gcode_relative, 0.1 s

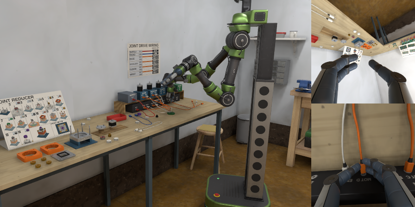R 632 -407 853, 6 -4 -100, 46 89 0, 6, tips 0 -14 144, 12 7 147, -12 12 146. L 493 497 1170, 69 41 -60, -34 91 24, 25, tips 0 21 145, 12 -21 146, -12 -20 146. Base. Camera 139 2093 1443, 24 -94 -24, -97 -25 0

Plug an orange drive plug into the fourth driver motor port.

T1 G91 G1 X1.7 Y-0.7 Z0.4 A0.0 B0.0 C0.0 S0.0
T2 G91 G1 X-0.3 Y0.4 Z-0.1 A0.0 B0.0 C0.0 S24.6
